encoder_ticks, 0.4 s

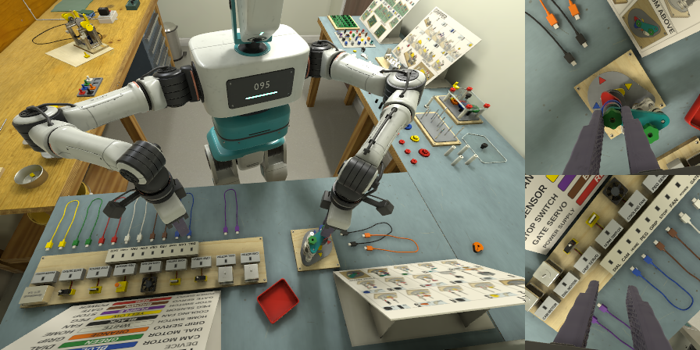R joints 106 69 -93 116 -80 98 120, 391 -321 195, 1 0 -100, -96 -29 0, 36. L joints 102 16 -103 77 103 -83 109, 521 64 143, 1 0 -100, 76 -64 0, 23. Torso joints 368. Base. Camera 709 -224 782, -54 23 -81, 36 93 2
3255,2835,990,3364,1139,3166,3414,36,3209,2232,876,2923,3222,1100,3283,23,368,0,0,2048

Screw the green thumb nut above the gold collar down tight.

3255,2835,990,3363,1139,3166,3414,36,3181,2238,914,2922,3192,1079,2735,0,368,0,0,2048
